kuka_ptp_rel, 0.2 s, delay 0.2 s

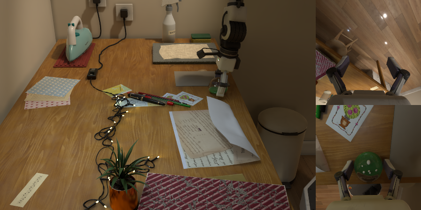R joints 120 58 107 -115 -25 -76, 412 -540 768, 12 -12 -99, -71 -71 0, 79. L joints 122 0 68 0 -54 0, 680 247 989, 0 0 -100, 0 100 0, 96. Torso joints 685. Camera 1439 154 1366, -63 -61 -48, -70 72 0

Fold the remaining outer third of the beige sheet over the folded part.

R: PTP_REL {A1 3.80, A2 2.54, A3 1.67, A4 2.19, A5 -3.43, A6 -4.03}
R: GRIP(92.4)
L: PTP_REL {A1 0.08, A2 0.01, A3 0.15, A4 0.00, A5 0.09, A6 0.00}
